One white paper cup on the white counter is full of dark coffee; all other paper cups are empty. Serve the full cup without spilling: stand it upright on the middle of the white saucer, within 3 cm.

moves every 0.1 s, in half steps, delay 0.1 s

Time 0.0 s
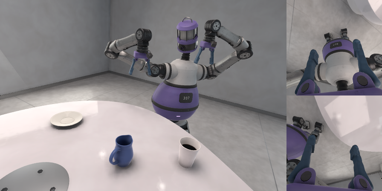C522 R498561481500600500404500473100e447537534 L596539503500600500404500473100e667513526

hold
R499500498
R496504491498504497500
R488510479494508495500
R480518465492512491500e488534496
R476526451489516488500e485544493
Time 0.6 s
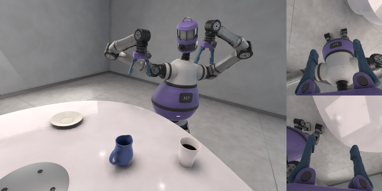C522 R496562478503600497403502477100e445541534 L596539503500600500404500473100e667513526

R472534439485520486500e485558486
R472544425484522484500e486570480
R474554413483524485500
R481562403483524485500e497586458
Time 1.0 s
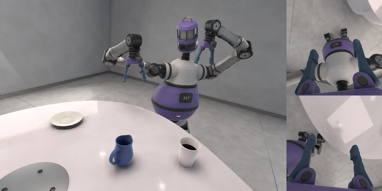C522 R490571463514598485401513492100e442556529 L596539503500600500404500473100e667513526

R493568393481522487500e508588448
R510572385482520491500e520584437 Le499500498
R530572382481518494500e531578429
R552564379479514498500e544566420
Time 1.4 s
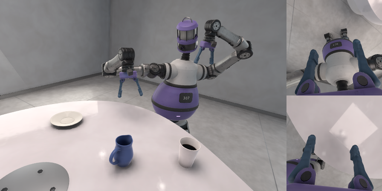C522 R490586439519594470403522506100e447575515 L596539503500600500404500473100e667513526

R570556380478508503500e553556419
R589540382475504506500e564538414
R603526392472502509500e569524418
R611508403470498513500e574512421
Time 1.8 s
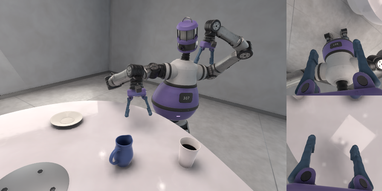C522 R504597415516589457403522508100e457584500 L596539503500600500404500473100e667513526

R614492416469494515500e575500429
R612478427469492515500e571496441
R607470440469492515500e567488449
R597466454470492513500e559486459
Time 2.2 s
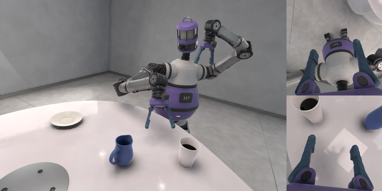C522 R531595395508577437401510500100e477584481 L596539503500600500404500473100e667513526

R581466466474492511500e547486470
R562470477480494509500e536482478
R541478486486496508500
R523488494492496503500
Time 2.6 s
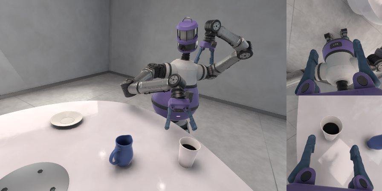C522 R546589388506567426400502494100e485581476 L596539503500600500404500473100e667513526

R508496497496498501500
hold
hold
hold
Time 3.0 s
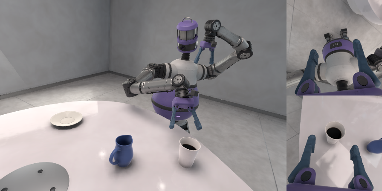C522 R549588387506564423400500493100e487580475 L596539503500600500404500473100e667513526

R501506494
R501514484
R502526472
R501536460
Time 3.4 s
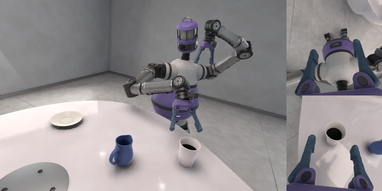C522 R550590385506564423400500492100e488581475 L596539503500600500404500473100e667513526

R501544453
R505546451
R504540453
R503534462500500500500
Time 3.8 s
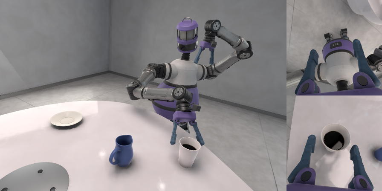C522 R550599374506564424400500493100e493583473 L596539503500600500404500473100e667513526

R503528469
R502522474500500500460
R500514483
R500508490
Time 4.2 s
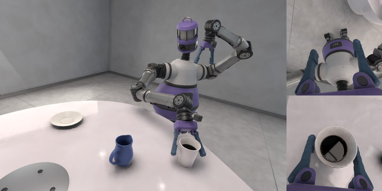C522 R551605367506565424400500493098e499584472 L596539503500600500404500473100e667513526

hold
hold
hold
hold
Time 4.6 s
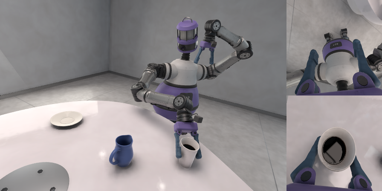C522 R551605367506564424400500493060e500584471 L596539503500600500404500473100e667513526

hold
hold
R499496498
R499490498
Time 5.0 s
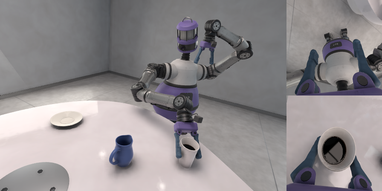C522 R551605367506565424400500493060e500584471 L596539503500600500404500473100e667513526

R500476500
R498462504
R492456506
R488460504
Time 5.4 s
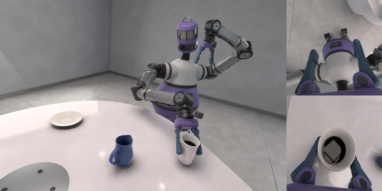C522 R550599367506564424400500493060e499581471 L596539503500600500404500473100e667513526

R490472502
R492482503
hold
hold
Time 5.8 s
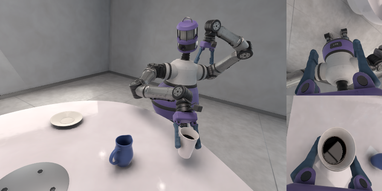C522 R548594367506564424400500493060e498579471 L596539503500600500404500473100e667513526

hold
R496498508
R488498518500502500500
R476496529
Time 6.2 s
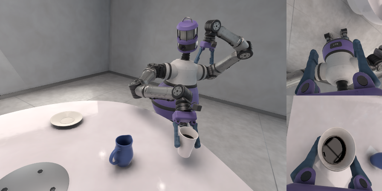C522 R547594369505564424400500493060e495580472 L596539503500600500404500473100e667513526

R465494541500502500500
R450492554500506500500
R438494565500508500500
R426494569500508500500e423510547
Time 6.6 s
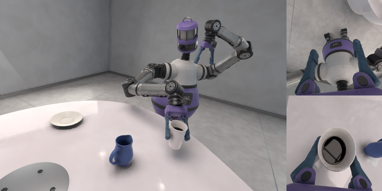C522 R538593379503564423400500496060e486581476 L596539503500600500404500473100e667513526

R419494569502508499500e422504552
R415496564502510499500
R413496561500512500500
R409498558500512500500
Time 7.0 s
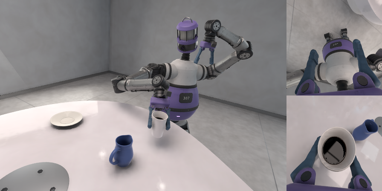C522 R518592395497564423400500505060e464580491 L596539503500600500404500473100e667513526

R407498555503512500500
R405500552503514500500
R404500547500514500500
R402500544500512500500
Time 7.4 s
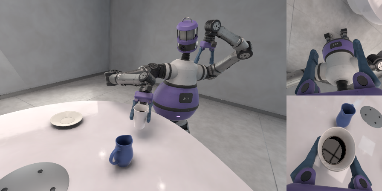C522 R497592407489564424401500514060e451575507 L596539503500600500404500473100e667513526

R400502543502514499500
R401502540502514499500
R400502535500514500500
R398504532501514502500
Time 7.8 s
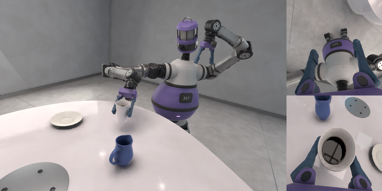C522 R475593416482564425403501525060e443567525 L596539503500600500404500473100e667513526

R397504530501512502500
R396504526500512500500
R397504523500512500500
R396506519500512500500
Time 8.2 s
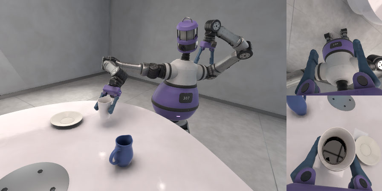C522 R451594422474564428406500534060e440559538 L596539503500600500404500473100e667513526

R395506514500512500500e498488528
R395508510500512500500e498498518
R396506504500510500500
R404508499501508502500
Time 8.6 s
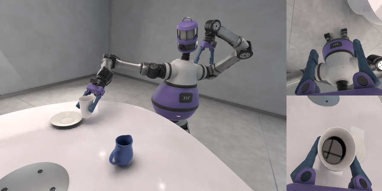C522 R428596424469564430409501541060e440557543 L596539503500600500404500473100e667513526

R414508496501506502500
R431506495500506500500
R445504494
R465502495
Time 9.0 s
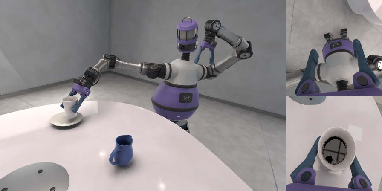C522 R411598423466564431411501545060e440558540 L596539503500600500404500473100e667513526

R481500497
hold
R497498500500502500500
hold
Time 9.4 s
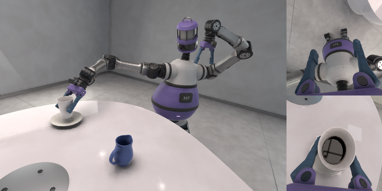C522 R409598422466564432411500545060e440558539 L596539503500600500404500473100e667513526

hold
R502504503
R503512505
R502518503
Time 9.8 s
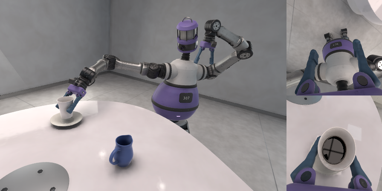C522 R409599423465564432411501546060e440558539 L596539503500600500404500473100e667513526

R501522502
R500520500501498502500
R500516500
R500510500
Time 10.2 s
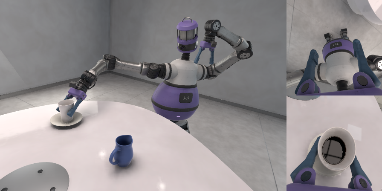C522 R409604423465564432411500545060e440558539 L596539503500600500404500473100e667513526

R501504502
R501504502
hold
hold
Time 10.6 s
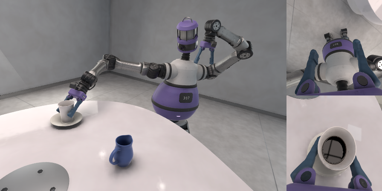C522 R409604423465564432411500545061e440558539 L596539503500600500404500473100e667513526

hold
R500502500500500500539
hold
hold
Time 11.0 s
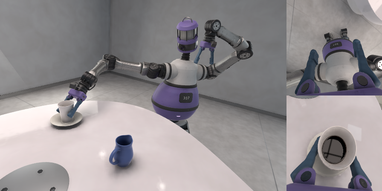C522 R409604423465564432411500545061e440558539 L596539503500600500404500473100e667513526

hold
hold
hold
hold
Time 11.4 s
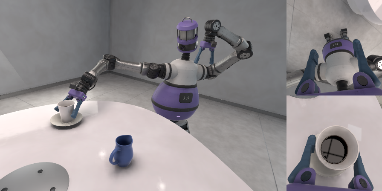C522 R409604423465564432411500545100e440558539 L596539503500600500404500473100e667513526

R502494506
R506488513
R512478521
R516466533
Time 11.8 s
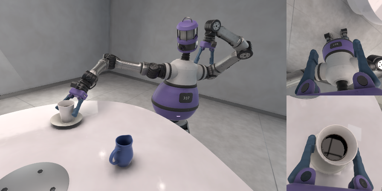C522 R410603425465564432411500545100e440557541 L596539503500600500404500473100e667513526

R523452543e501480550
R525440551e503480557
R528434554
R527432552
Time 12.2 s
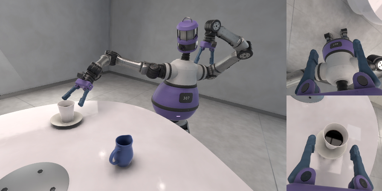C522 R415591435465564432411499545100e440553551 L596539503500600500404500473100e667513526

R523436543
R518446533
R512464524
R506478513
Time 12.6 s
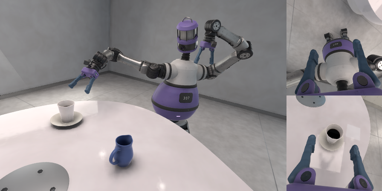C522 R420577445465564432411499545100e443547562 L596539503500600500404500473100e667513526

R503490505
hold
hold
R499500498
hold
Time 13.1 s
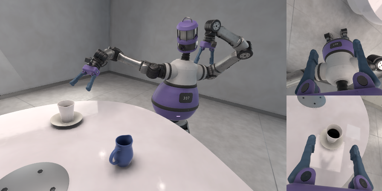C522 R420576445465564432411500545100e443547563 L596539503500600500404500473100e667513526

R500500500
hold
hold
hold
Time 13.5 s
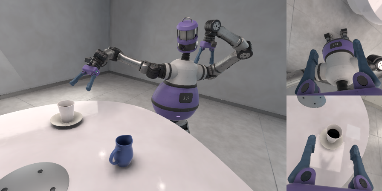C522 R420576445465564432411500545100e443547563 L596539503500600500404500473100e667513526

hold
hold
hold
hold
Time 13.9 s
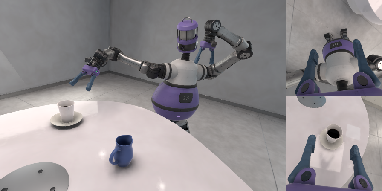C522 R420576445465564432411500545100e443547563 L596539503500600500404500473100e667513526

done
